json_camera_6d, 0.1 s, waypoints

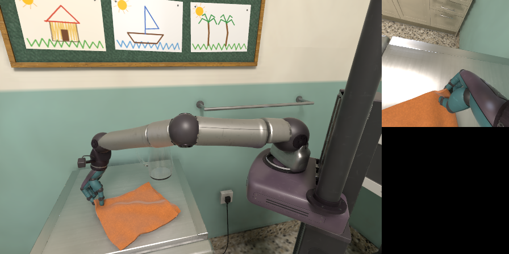R -352 292 766, 39 92 5, -90 37 23, 0, tips 16 35 124, 17 53 125, 6 45 62, -10 43 56, -22 42 51. Camera 576, 1 -93 -36
{"arm": {"position": [-0.352, 0.292, 0.766], "rotation": [-0.195, 0.136, -0.971, -0.901, 0.365, 0.232], "gripper": 0.000, "thumb": [0.016, 0.035, 0.124], "index": [0.017, 0.053, 0.125], "middle": [0.006, 0.045, 0.062], "ring": [-0.010, 0.043, 0.056], "little": [-0.022, 0.042, 0.051]}}

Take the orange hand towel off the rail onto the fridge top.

{"arm": {"position": [-0.379, 0.290, 0.780], "rotation": [-0.217, 0.146, -0.965, -0.924, 0.288, 0.251], "gripper": 0.000, "thumb": [0.016, 0.045, 0.121], "index": [0.018, 0.043, 0.121], "middle": [0.006, 0.045, 0.062], "ring": [-0.010, 0.043, 0.056], "little": [-0.021, 0.041, 0.051]}}
